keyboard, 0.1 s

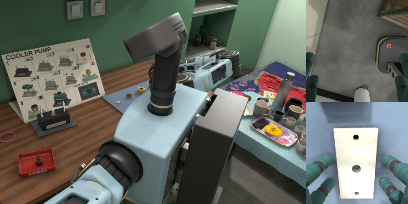R 81 781 1112, 0 100 0, 59 0 -81, 66, tips 18 -41 131, 19 41 131, -19 41 131, -19 -41 131. L -399 590 313, 0 100 0, 44 0 90, 112, tips 19 66 131, 19 -66 131, -19 -66 131, -19 66 131. Base. Camera 811, 6 55 84, 99 -11 0

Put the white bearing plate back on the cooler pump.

R> z3
